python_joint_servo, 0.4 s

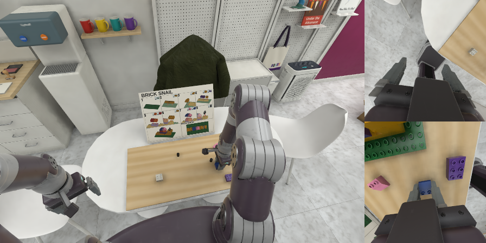R joints 22 38 30 106 -1 6 73, 356 -309 32, 0 0 -100, -100 6 0, 31. L joints 20 -10 24 134 0 32 0, 265 263 238, 0 0 -100, 34 -94 0, 94. Torso joints 675. Base. Camera 18 -20 819, 64 -17 -75, -25 -97 0
right.servo_j([0.384, 0.661, 0.522, 1.858, -0.024, 0.101, 1.268])
right.gripper.move(0.031)
left.servo_j([0.349, -0.179, 0.412, 2.341, 0.003, 0.565, -0.008])
left.gripper.move(0.094)
torso.move(0.675)
base.move(0.000, 0.000, 0.000)

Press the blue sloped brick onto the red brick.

right.servo_j([0.414, 0.547, 0.446, 1.894, -0.007, 0.252, 0.875])
right.gripper.move(0.022)
left.servo_j([0.348, -0.179, 0.412, 2.341, 0.002, 0.565, -0.007])
